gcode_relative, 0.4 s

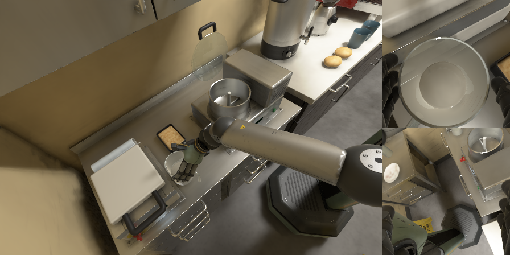R 235 -239 616, 44 52 -73, 44 -84 -32, 126, tips 0 -75 145, 23 74 147, 0 74 147, -23 74 147. L 812 167 133, 63 11 -77, 17 -99 0, 114, tips 0 66 146, 23 -65 147, 0 -65 147, -23 -64 147. Camera 645 444 781, 17 -56 -81, -98 -12 -13

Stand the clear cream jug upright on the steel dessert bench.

T1 G91 G1 X-0.4 Y-0.1 Z0.0
T2 G91 G1 X4.2 Y1.4 Z-23.9 A0.0 B0.0 C0.0 S115.2
T2 M100 (thumb) 0.0 11.9 -3.6
T2 M100 (index) 0.0 -6.9 -1.1
T2 M100 (middle) 0.0 -6.2 -2.1
T2 M100 (ring) 0.0 -7.4 -1.1
